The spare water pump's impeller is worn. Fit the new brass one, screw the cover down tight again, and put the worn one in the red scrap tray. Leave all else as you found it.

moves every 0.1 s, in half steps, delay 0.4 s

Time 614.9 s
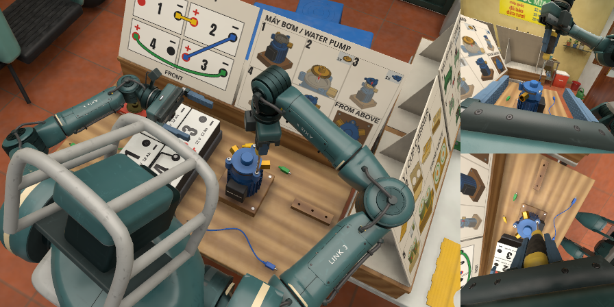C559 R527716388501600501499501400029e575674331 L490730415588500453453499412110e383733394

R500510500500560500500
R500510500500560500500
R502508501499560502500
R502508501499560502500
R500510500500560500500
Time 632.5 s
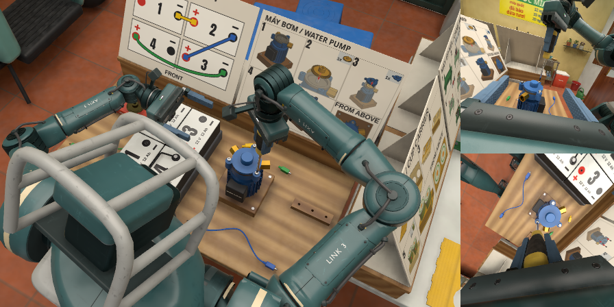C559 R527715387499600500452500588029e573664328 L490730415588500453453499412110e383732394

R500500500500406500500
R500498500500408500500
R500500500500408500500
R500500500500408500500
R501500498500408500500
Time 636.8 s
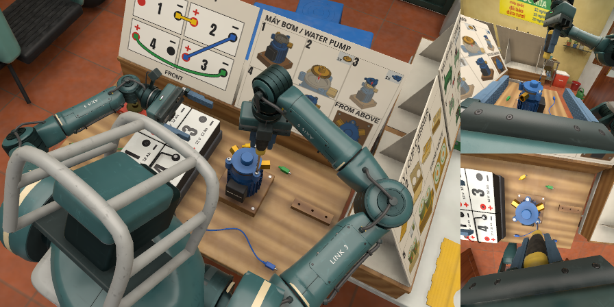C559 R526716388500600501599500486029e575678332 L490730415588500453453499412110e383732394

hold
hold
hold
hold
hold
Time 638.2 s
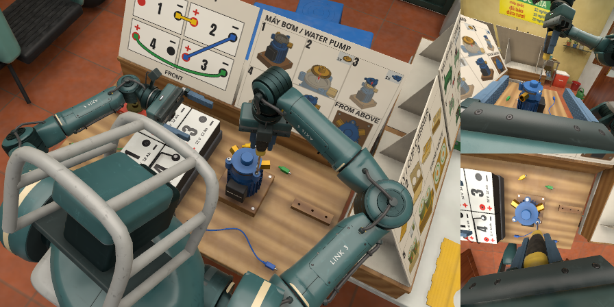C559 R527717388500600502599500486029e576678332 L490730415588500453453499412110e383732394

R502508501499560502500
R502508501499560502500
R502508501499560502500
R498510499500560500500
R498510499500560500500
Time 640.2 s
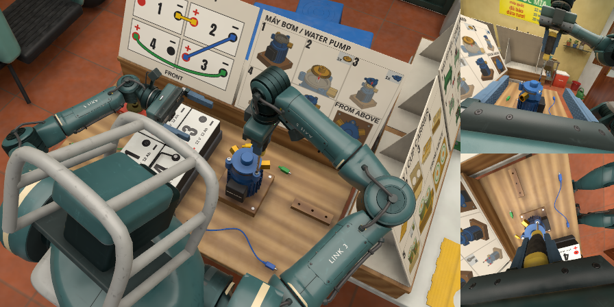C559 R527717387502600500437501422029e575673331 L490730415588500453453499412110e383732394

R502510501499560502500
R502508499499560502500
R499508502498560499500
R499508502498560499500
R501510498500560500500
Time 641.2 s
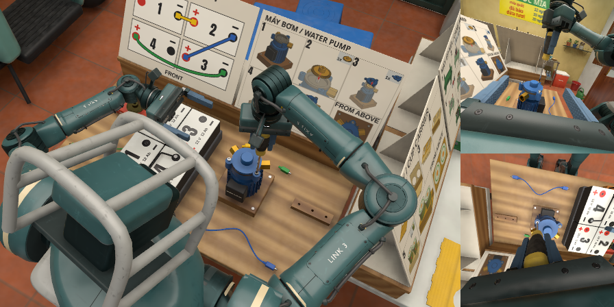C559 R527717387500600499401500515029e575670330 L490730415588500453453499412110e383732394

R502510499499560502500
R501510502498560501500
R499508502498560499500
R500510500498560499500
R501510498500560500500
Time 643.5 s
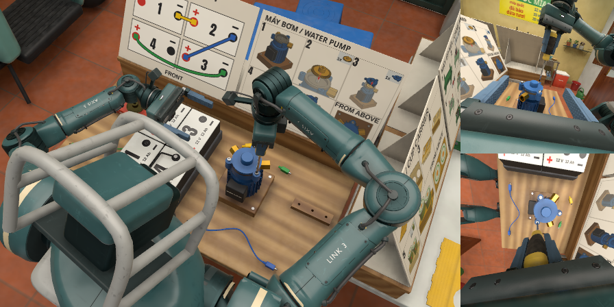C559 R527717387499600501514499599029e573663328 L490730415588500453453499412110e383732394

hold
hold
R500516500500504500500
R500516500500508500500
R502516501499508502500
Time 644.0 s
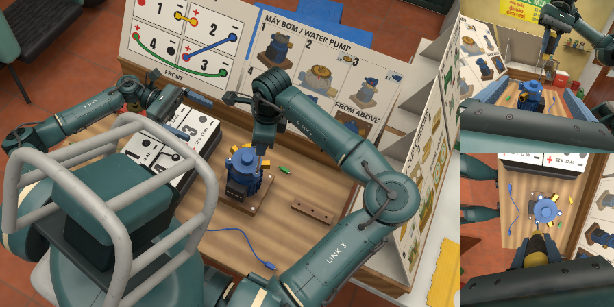C559 R527717387499600501514499599029e573663328 L490730415588500453453499412110e383732394

R502518501499508502500
R501518504498510501500
R499518504498510499500
R500518500500510500500
R501518498502510501500
R502518501499508502500
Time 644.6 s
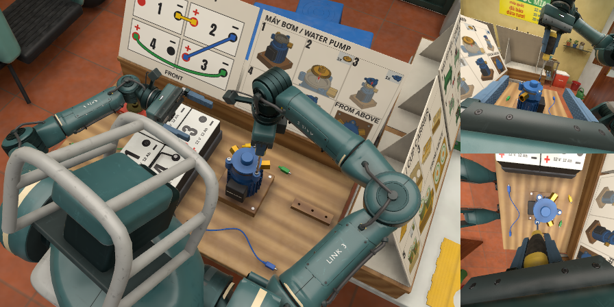C559 R527717387499600501518499598029e573663328 L490730415588500453453499412110e383732394

R501516504498508501500
hold
R499518502
R502518499501506502500
hold
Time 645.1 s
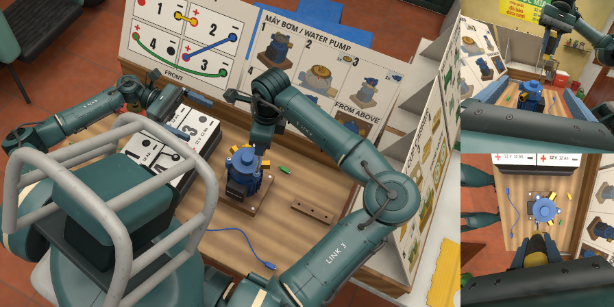C559 R526717387500600501524499597029e573663328 L490730415588500453453499412110e383732394

R502518501499506502500
hold
R500518500500506500500
R500518500500506500500
hold
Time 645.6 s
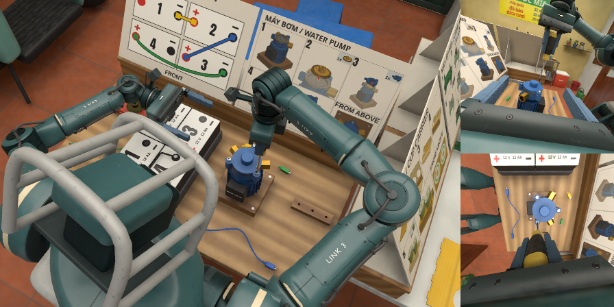C559 R527717387499600501527499596029e573663328 L490730415588500453453499412110e383732394

R501518502498506501500
hold
R500518500500506500500
R500518500500506500500
R502518501499506502500
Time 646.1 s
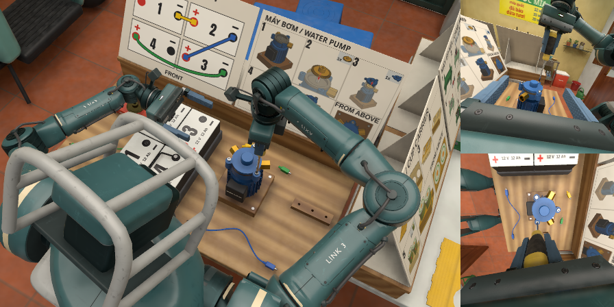C559 R526717387500600501529499596029e573663328 L490730415588500453453499412110e383732394

R502518501499506502500
R502518501499506502500
R500518500500508500500
R500518500500510500500
R502518501499510502500
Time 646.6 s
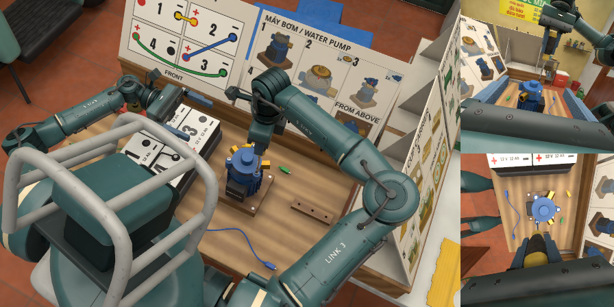C559 R526717387499600501531499595029e573663328 L490730415588500453453499412110e383732394

R501518502498510501500
R501518502498512501500
R500518500500510500500
R500518500500508500500
hold
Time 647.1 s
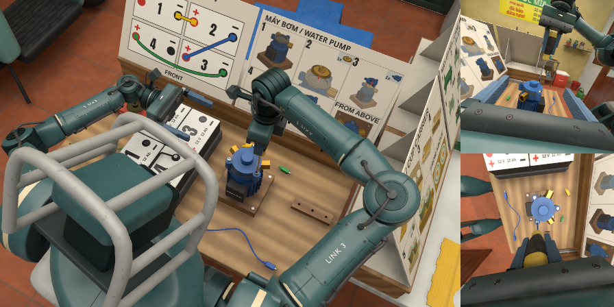C559 R526717387499600501536499593029e573662328 L490730415588500453453499412110e383732394

hold
hold
R502516501499506502500
R502516501499508502500
R502518501499510502500
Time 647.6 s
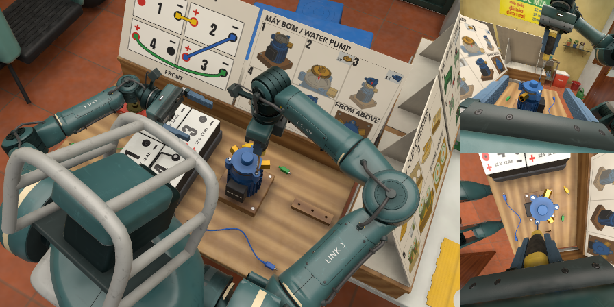C559 R526717387500600501542500591029e573662328 L490730415588500453453499412110e383732394

R498516499500512500500
R498518499500512500500
R502518501499510502500
R500518500499510502500
R499518502498512501500
hold
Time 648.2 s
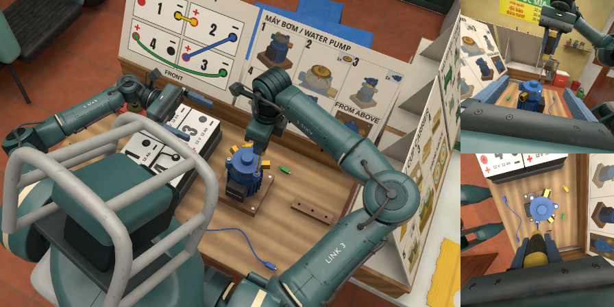C559 R526717387499600501546499589029e573662328 L490730415588500453453499412110e383732394

hold
R500502500500498500500
R502506501499488502500
R502510501499480502500
R498506499500484500500
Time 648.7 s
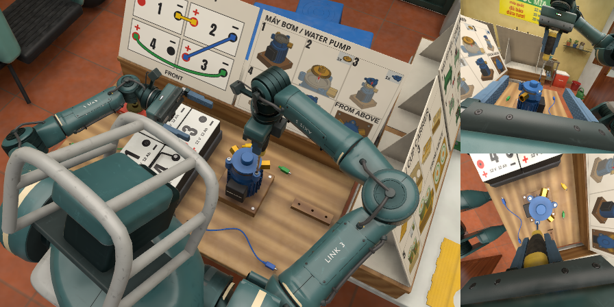C559 R526717388500600501552500586029e572661328 L490730415588500453453499412110e383732394

R498500499
R500494500
R500490500
hold
R498496499
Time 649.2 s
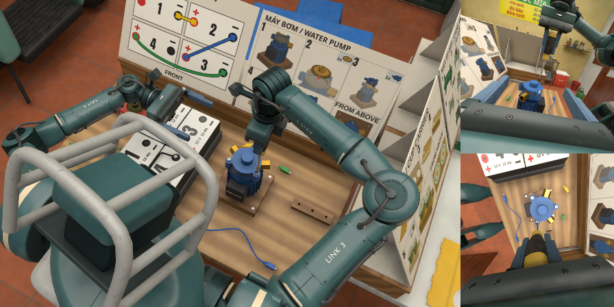C559 R526717388499600501543500590029e572662328 L490730415588500453453499412110e383732394

hold
hold
R500498500500484500500
R502494501500468500500
R502492501500462500500
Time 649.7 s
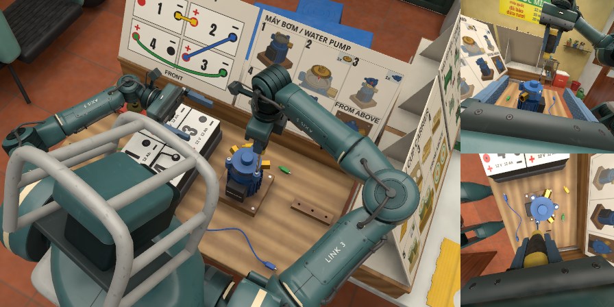C559 R526715387499600500543500591029e572661328 L490730415588500453453499412110e383732394

R500494500500462500500
R498494499500462500500
R500494500500462500500
R500494500500462500500
R500494500500462500500
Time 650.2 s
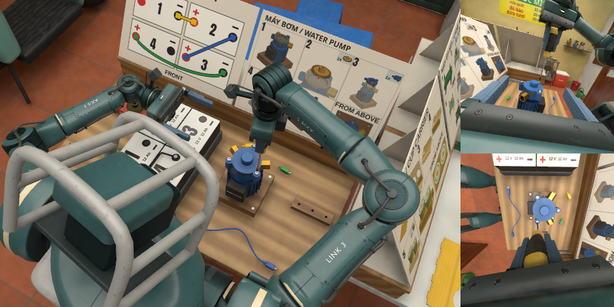C559 R526714388499600500518500598029e573662328 L490730415588500453453499412110e383732394

R499496502500462500500
R501496502500462500500
R501496502500462500500
R499496504500462500500
R499496504500462500500
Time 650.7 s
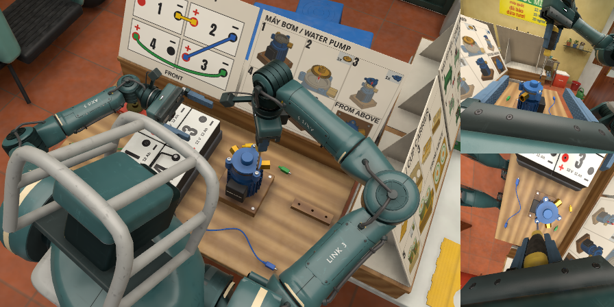C559 R526713388499600500483500599029e573664329 L490730415588500453453499412110e383732394

R501496502502462501500
R501496502502464501500
R500496506500464500500
R500498506500462500500
R500498508500462500500
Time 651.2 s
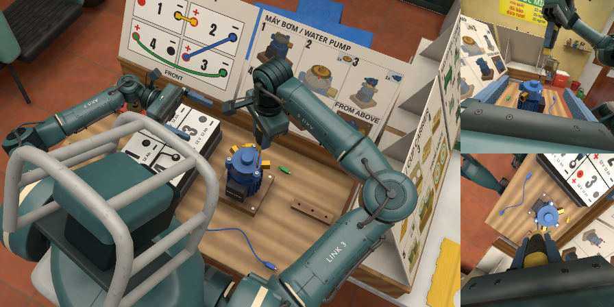C559 R527712389499600500453500588029e573665330 L490730415588500453453499412110e383732394

R500498508500462500500
R500498508500462500500
R500500506500462500500
R500498508500462500500
R499498510500462500500
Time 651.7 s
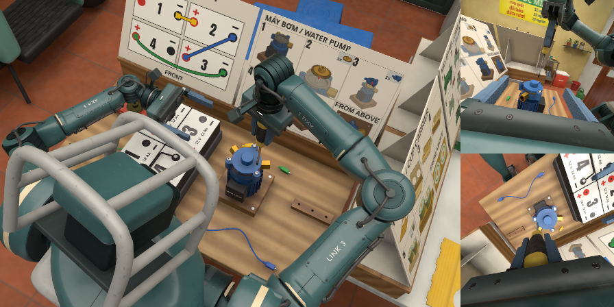C559 R527711390499600500423499564029e572667331 L490730415588500453453499412110e383732394

R497498510501462498500
R498500508501462498500
R499498510500462500500
R502498509502462501500
R502500509502464501500
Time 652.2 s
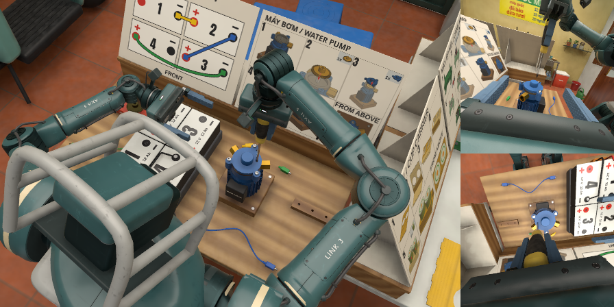C559 R527711393499600499407500536029e571669333 L490730415588500453453499412110e383732394

R499500510500462500500
R499500510500462500500
R499500510500462500500
R501498511500462500500
R501498511500462500500
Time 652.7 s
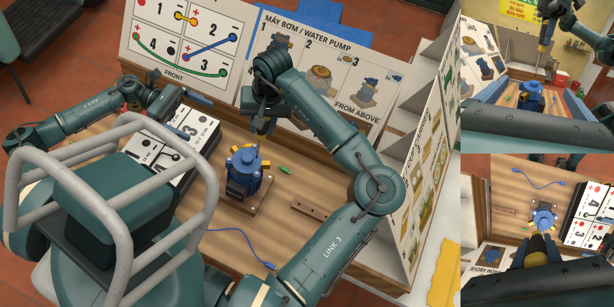C559 R527711395500600500400500502029e570670335 L490730415588500453453499412110e383732394

R501500511500466500500
R500500506500478500500
R499500502
hold
hold
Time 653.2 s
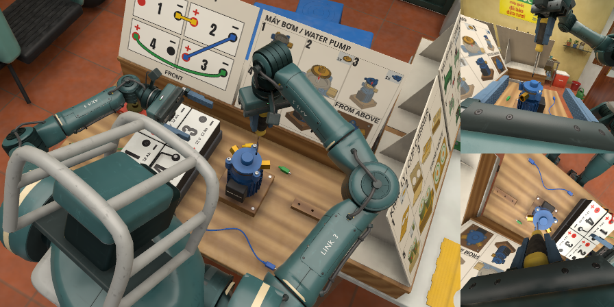C559 R527710398500600500407500464029e568672338 L490730415588500453453499412110e383732394

R499500504500484500500
R500500508500470500500e493496504
R501500511500462500500
R501498513500462500500
R499500512500462500500
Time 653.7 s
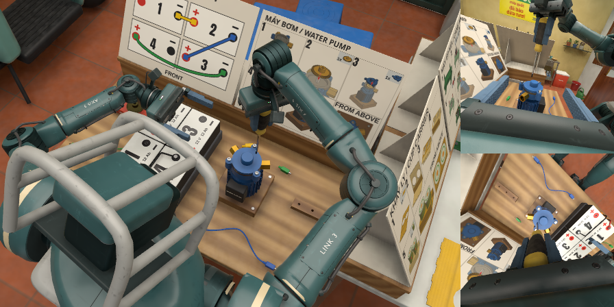C559 R527710399500600500410500457029e568672338 L490730415588500453453499412110e383732394

R499502510500462500500
R502502509500462500500
R502500509500462500500
R499500510500464500500
R500500508502462501500
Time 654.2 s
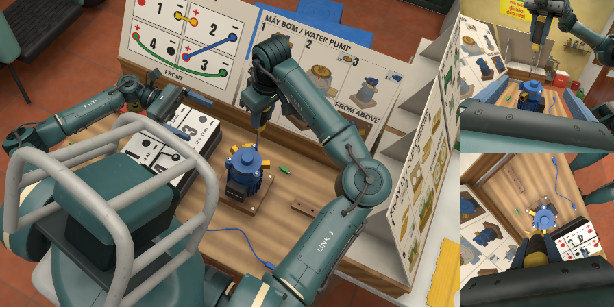C559 R527711402500600499428500431029e566672340 L490730415588500453453499412110e383732394

R500500506502462501500
R500500508500462500500
R500500508500462500500
R500500508500462500500
R500500508500462500500
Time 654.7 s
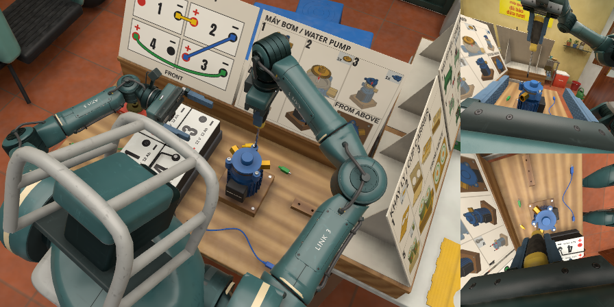C559 R527711404500600500459500409029e565674341 L490730415588500453453499412110e383732394

R496502507501462498500
R497502505501462498500
R500502506500464500500
R501500504500464500500
R501502504500462500500
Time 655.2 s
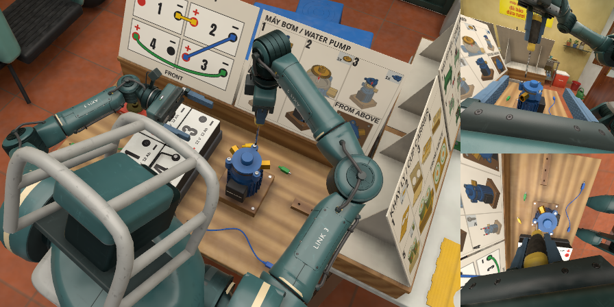C559 R527711406500600500490500400029e563674343 L490730415588500453453499412110e383732394

R499502504500462500500
R499502504500462500500
R499502502500462500500
R499502502500462500500
R501502502500462500500
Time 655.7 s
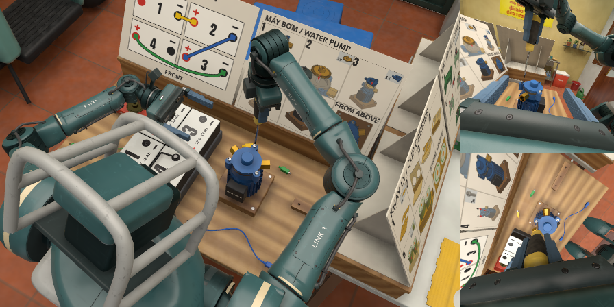C559 R526712407501600500528500404029e562675344 L490730415588500453453499412110e383732394

R502504501500462500500
R500504500500462500500
R500504500500462500500
R500502500500462500500
R500502500500464500500
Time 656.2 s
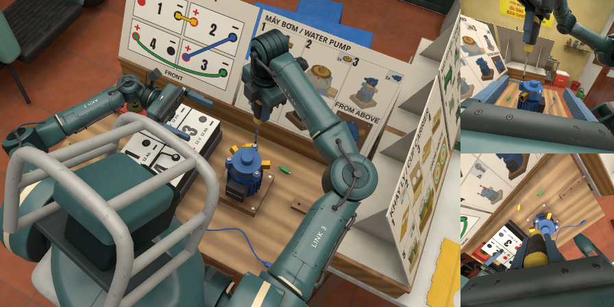C559 R526712408500600500557500418029e562676344 L490730415588500453453499412110e383732394

R500504500500462500500
R500504500500464500500
R500502500500478500500
hold
hold
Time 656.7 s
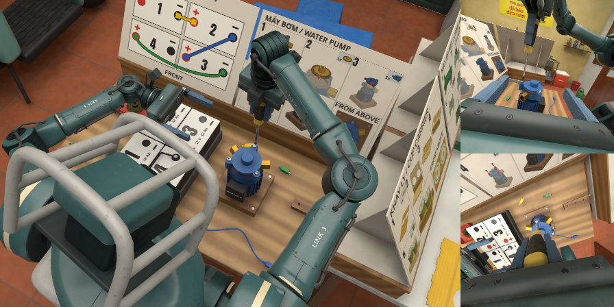C559 R526713408500600501582500443029e562677344 L490730415588500453453499412110e383732394

hold
hold
hold
R498500501
hold
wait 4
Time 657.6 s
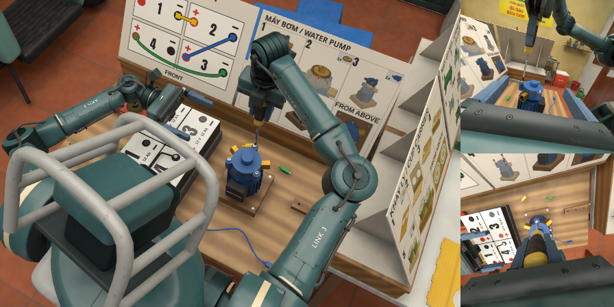C559 R526714408500600501589500454029e562678344 L490730415588500453453499412110e383732394

hold
hold
R500498500
Re498490499
hold
R500496500
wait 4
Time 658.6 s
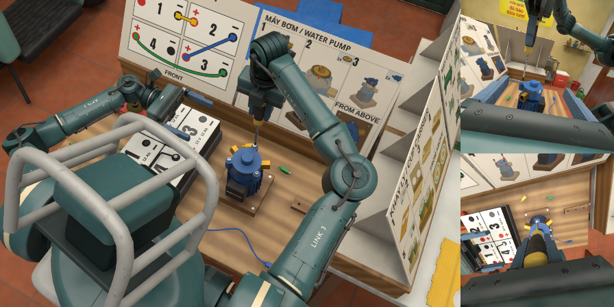C559 R526714408500600500589500454029e562677344 L490730415588500453453499412110e383733394

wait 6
R500500500
R500502500
R500504500
R500504500
R500504500
hold
R500504500
hold
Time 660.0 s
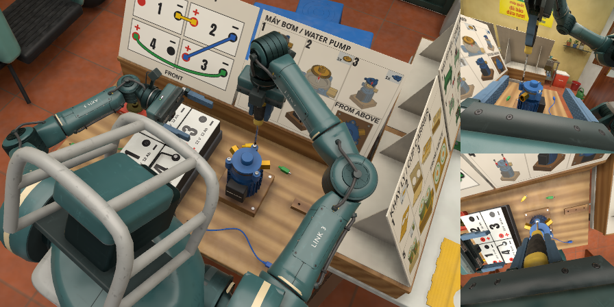C559 R526714408500600501589500454029e562677344 L490730415588500453453499412110e383732394

R500504500
hold
R500504500
R500504500
R500506500
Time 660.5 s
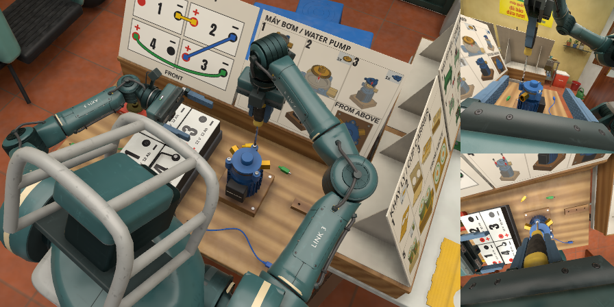C559 R526715408500600501589500454029e562677344 L490730415588500453453499412110e383732394

hold
R500504500
hold
R499500502
hold
hold
R500500500
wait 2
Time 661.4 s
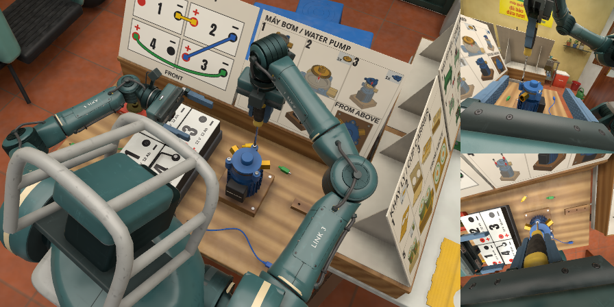C559 R526715408500600500589500454029e562677344 L490730415588500453453499412110e383733394

R500502500
R500504500
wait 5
R500504500
hold
hold
hold
hold
R501504502
hold
hold
hold
hold
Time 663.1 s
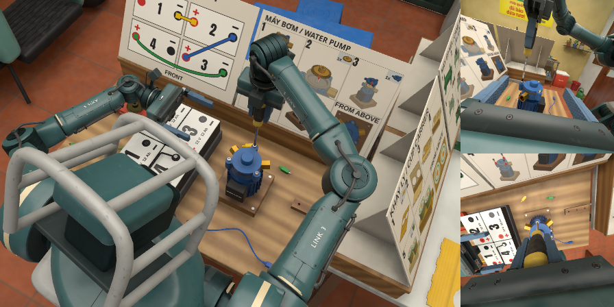C559 R526715408500600501589500454029e562677344 L490730415588500453453499412110e383732394

hold
R500504500
hold
hold
R499504502
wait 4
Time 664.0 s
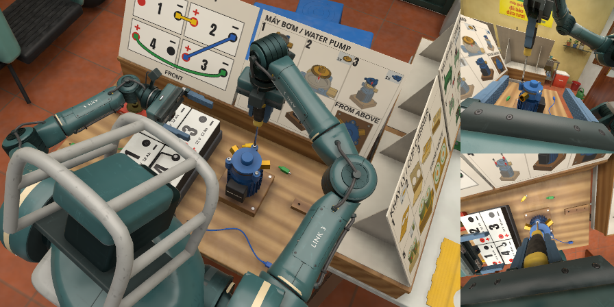C559 R526715408500600501589500454029e562677344 L490730415588500453453499412110e383732394

R500504500
hold
R502504501
hold
hold
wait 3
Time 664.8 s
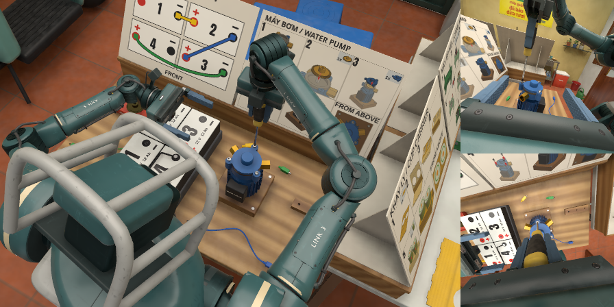C559 R526715408500600501589500454029e562677344 L490730415588500453453499412110e383732394

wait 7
R500498500
hold
R499496498502500499500
R499494498
R499494498502500499500
hold
hold
hold
hold
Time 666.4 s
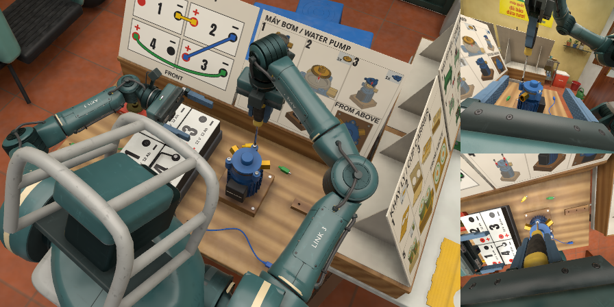C559 R526715408501600502589500454029e562677344 L490730415588500453453499412110e383732394

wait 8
R499498498
hold
hold
hold
hold
hold
hold
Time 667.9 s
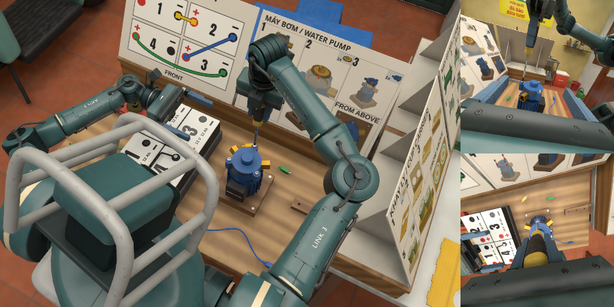C559 R526714408501600502589500454029e562677344 L490730415588500453453499412110e383732394

R500502500
R500504500
R500506500
R500506500
R500506500
R500506500
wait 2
R500500500500500500500
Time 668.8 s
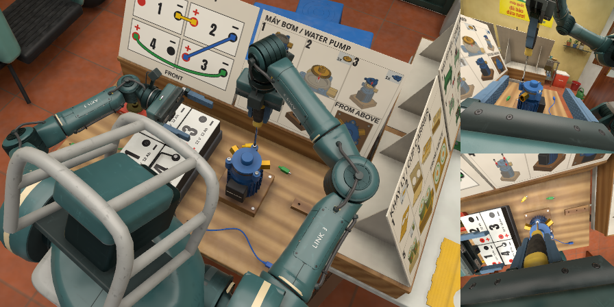C559 R526715408501600502589500454029e563677344 L490730415588500453453499412110e383732394

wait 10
R500502500
hold
R500504500
R500504500500504500500
R500504500500510500500
R500504500500514500500
R500504500500516500500
R500504500500518500500
R500504500500518500500
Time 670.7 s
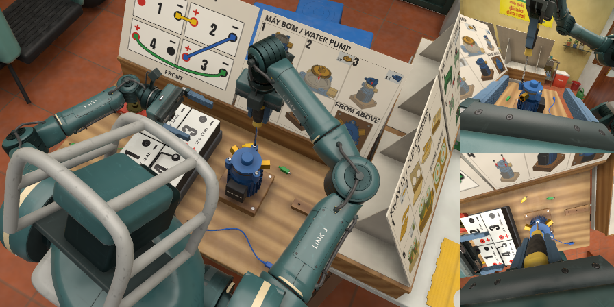C559 R526715408501600503587500451029e563677344 L490730415588500453453499412110e383732394

R500504500500516500500
R500504500500516500500
R500504500500516500500
R500504500500516500500
R500504500500518500500
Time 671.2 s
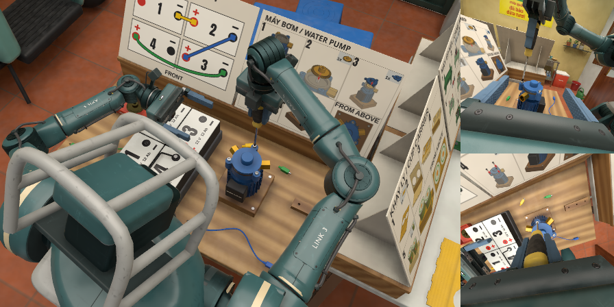C559 R526716408502600503580500440029e563677344 L490730415588500453453499412110e383732394

R502504501499518502500
R502504501499516502500
R500504500500516500500
R499504502498518499500
R499504502498518499500
